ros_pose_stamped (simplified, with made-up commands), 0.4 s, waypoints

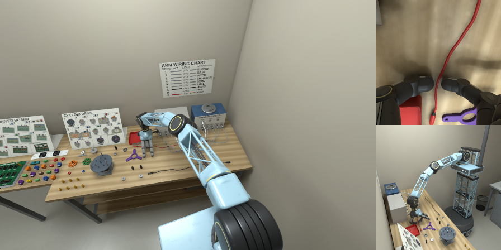R 894 238 4, -10 7 -99, -99 11 11, 11, tips 0 -20 157, 30 124 158, 0 15 158, -30 124 158. Base. Camera 17 178 1075, 67 -22 -71, -31 -95 0
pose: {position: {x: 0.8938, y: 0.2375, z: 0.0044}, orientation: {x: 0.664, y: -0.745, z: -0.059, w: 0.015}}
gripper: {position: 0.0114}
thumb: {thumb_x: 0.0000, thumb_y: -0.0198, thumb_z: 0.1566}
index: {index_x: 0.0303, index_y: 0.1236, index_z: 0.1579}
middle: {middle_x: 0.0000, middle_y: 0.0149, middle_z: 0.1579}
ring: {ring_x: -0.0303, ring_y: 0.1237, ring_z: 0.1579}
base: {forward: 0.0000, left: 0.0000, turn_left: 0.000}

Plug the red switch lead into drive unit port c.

pose: {position: {x: 0.8941, y: 0.2381, z: 0.0044}, orientation: {x: 0.664, y: -0.745, z: -0.058, w: 0.015}}
gripper: {position: 0.0142}
thumb: {thumb_x: 0.0000, thumb_y: -0.0209, thumb_z: 0.1577}
index: {index_x: 0.0303, index_y: 0.1249, index_z: 0.1571}
middle: {middle_x: 0.0000, middle_y: 0.0177, middle_z: 0.1605}
ring: {ring_x: -0.0303, ring_y: 0.1248, ring_z: 0.1567}
